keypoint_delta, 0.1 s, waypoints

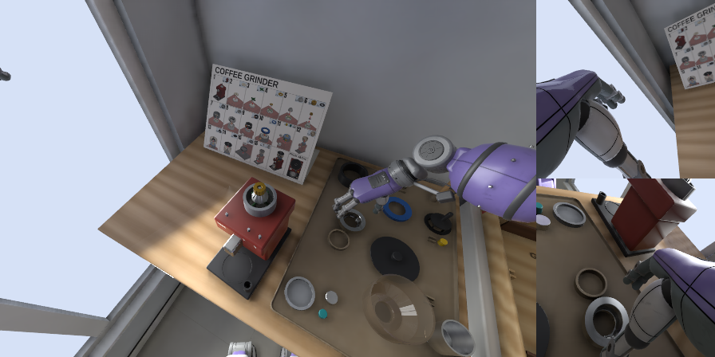R 244 505 291, 0 100 0, -100 0 -6, 90, tips 15 -6 124, 24 99 126, 6 99 125, -10 41 65. L -441 164 290, 0 100 9, -3 9 -100, 96, tips 15 12 123, 21 -106 124, 4 -106 125, -13 -107 122. Base. Head 1 51. Camera 580, 0 78 63, 100 0 0

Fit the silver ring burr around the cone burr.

R501540498496499500505500501t500501500m500500500r500500498 L500501501501498498501501499 B500500500 E498498
